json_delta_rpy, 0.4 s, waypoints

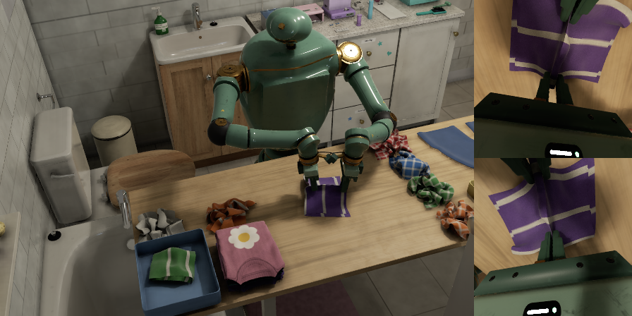R 504 -55 55, 6 15 -99, 94 -33 1, 3. L 538 43 52, -3 -15 -99, -95 32 -1, 13. Base. Camera 1736 -584 1243, -77 16 -62, 26 96 -7

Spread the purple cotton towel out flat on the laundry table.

{"right": {"position": {"x": 12.0, "y": -1.5, "z": 39.0}, "rotation": {"roll": -0.7, "pitch": -2.0, "yaw": 1.9}, "grip": 0.03}, "left": {"position": {"x": 8.9, "y": -0.2, "z": 40.2}, "rotation": {"roll": -0.7, "pitch": -1.7, "yaw": 1.8}, "grip": 0.09}, "base": {"forward": 0.1, "left": 0.0, "turn_left": 0.0}}
